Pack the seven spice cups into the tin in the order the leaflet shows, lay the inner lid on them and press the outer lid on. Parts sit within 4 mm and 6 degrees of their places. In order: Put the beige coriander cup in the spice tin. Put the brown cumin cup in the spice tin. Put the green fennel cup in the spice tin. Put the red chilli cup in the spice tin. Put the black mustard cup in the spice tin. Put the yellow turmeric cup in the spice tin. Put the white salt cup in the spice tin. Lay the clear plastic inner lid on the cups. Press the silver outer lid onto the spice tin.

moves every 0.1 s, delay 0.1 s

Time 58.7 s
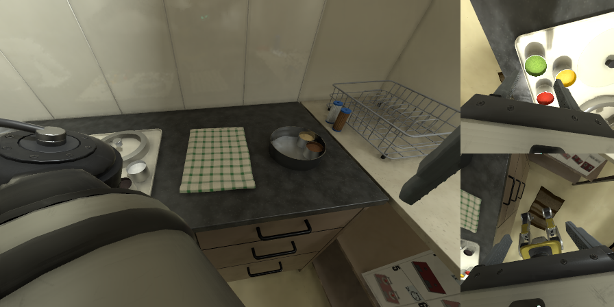C543 R550531262500600500570500429110e602493214 L337584307501600501526499596071e392504268 E546543

hold
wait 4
L500503500
L499507499
L498512499
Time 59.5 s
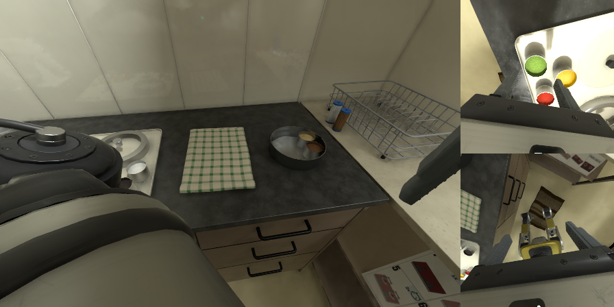C543 R550531262500600500570500429110e602493215 L337585307501600500526499596071e392504268 E546543

L498514499
L499517499
L499518499
L499517499
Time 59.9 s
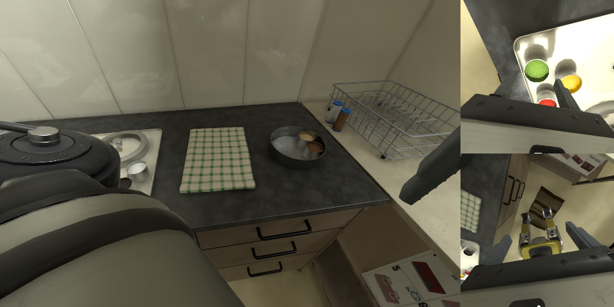C543 R550531262500600500570500429110e602493215 L336593307501600501526499596071e390509268 E546543

L500515499
L500512500
L500509500
L500505500
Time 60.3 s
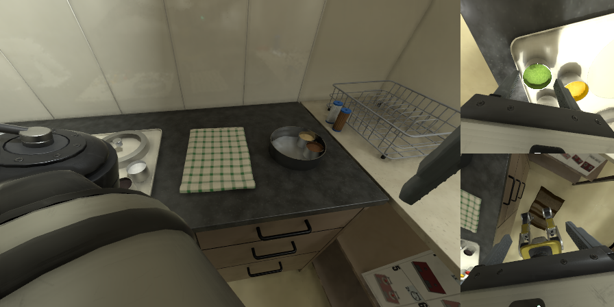C543 R550531262500600500570500429110e602493214 L336598307501600501526499596071e389512269 E546543

L500502500
hold
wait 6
L500500500500500501497
hold
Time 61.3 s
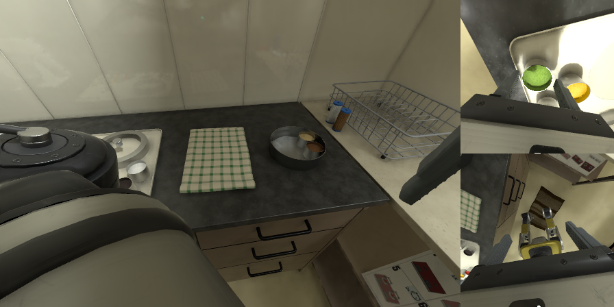C543 R550531262500600500570500429110e602493214 L336599307500600500526499596071e389512269 E546543

hold
hold
hold
L500500500500500500497
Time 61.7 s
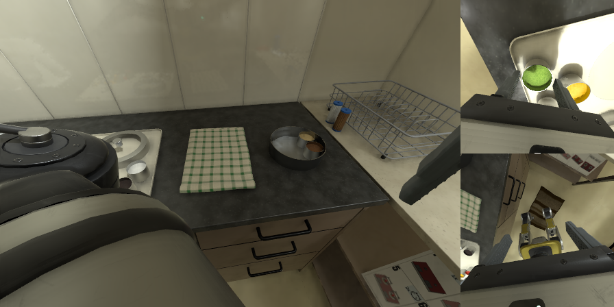C543 R550531262500600500570500429110e602493214 L336599307500600500526500596068e389512269 E546543

hold
L500500500500500500497
hold
L500500500500500500497
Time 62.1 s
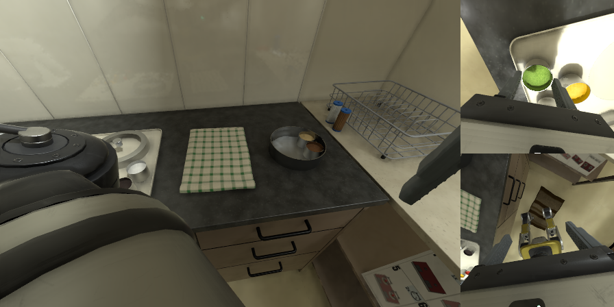C543 R550531262500600500570500429110e602493214 L336599307500600500526500596062e389512269 E546543

hold
L500500500500500500497
hold
L500500500500500500497
L500500500500500500497
L500500500500500500497
L500500500500500500497
L500500500500500500497
L500500500500500500497
L500500500500500500497
L500500500500500500497
L500500500500500500497e499505495
L500500500500500500497e498509492
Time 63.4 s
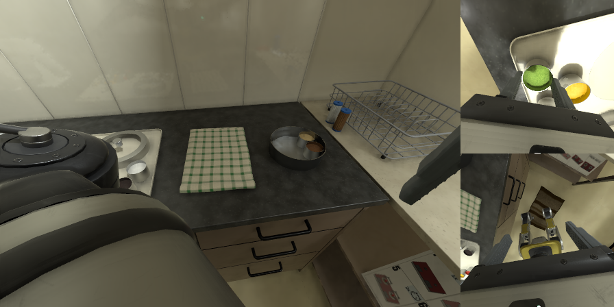C543 R550531262500600500570500429110e602493214 L336599307500600500526500596059e389513268 E546543

L500494500500500499497e500502496
L500485500
L500474500500500500497
L500466501500500500497
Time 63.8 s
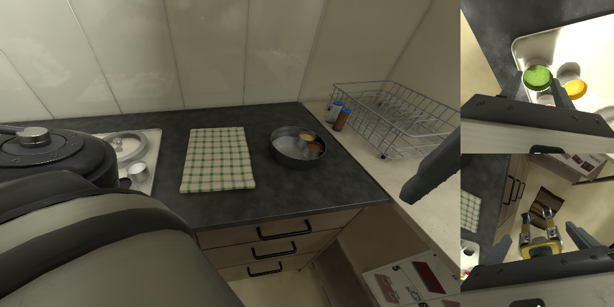C543 R550531262500600500570500429110e602493214 L336594307501600500526500596059e389513267 E546543

L503464503500501500497
L507466508500502500497
L516477517500503500500
L526490527500505500497e506482509
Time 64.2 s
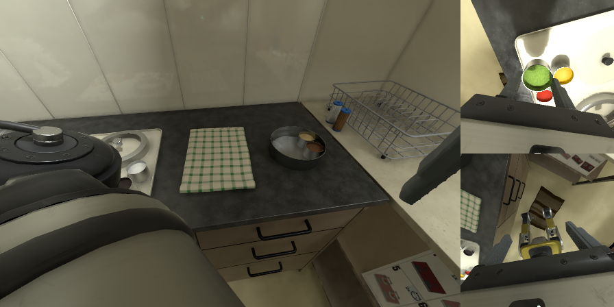C543 R550531262500600500570500429110e602493215 L338580309500600500528500596059e392504266 E546543

L532499534500507500497
L533502535500507500500
L534502534500507500497
L535501532500507500497
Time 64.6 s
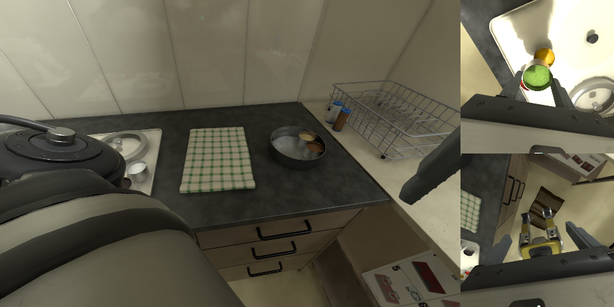C543 R550531262500600500570500429110e602493214 L352579323500600500537500593059e394498270 E546543

L536500532500507499497
L535500531500507499497
L535501530500507500497
L535501530500507500500
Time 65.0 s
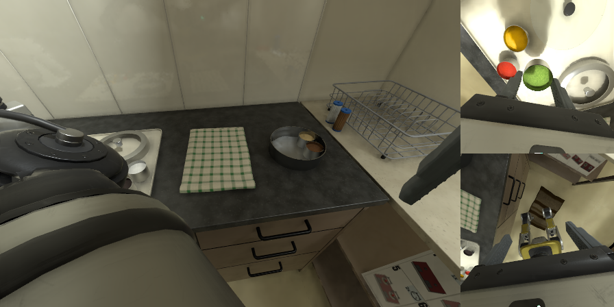C543 R550531262500600500570500429110e602493214 L367579337500600500547500588059e396495277 E546543

L537500529500508500500
L538500528500508499497
L539500527501508499500
L539501526501508500500
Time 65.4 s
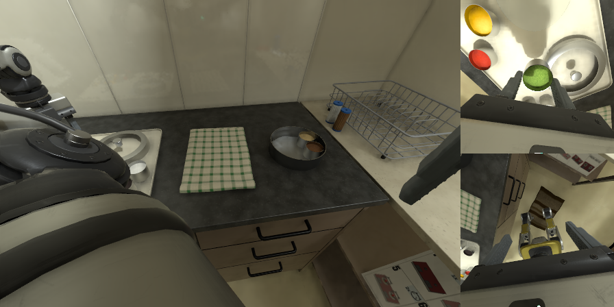C543 R550531262500600500570500429110e602493215 L383580349500600499556500583059e397494285 E546543

L540501525500508500500
L541500524500507500500
L542500522500507500500
L543501521500508500500
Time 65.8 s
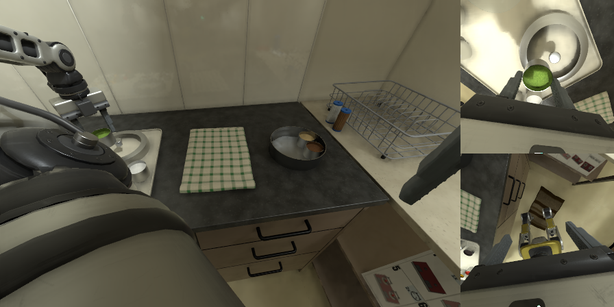C543 R550531262500600500570500429110e602493214 L400580360500600500565500576059e400494293 E546543

L544501519500508499500
L543501518500508499500
L544500516500508500500
L544501515500509500500
